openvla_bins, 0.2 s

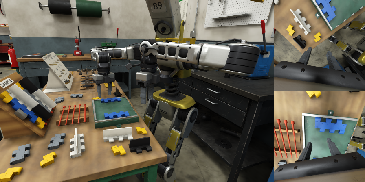R -184 18 863, -2 94 33, 80 -18 56, 51. L 44 33 640, -2 94 34, 54 -28 79, 51. Base. Camera 412, 2 -94 -34

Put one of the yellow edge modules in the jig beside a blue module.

121 124 140 130 118 125 117 125 137 130 128 152 136 118 128 128 128
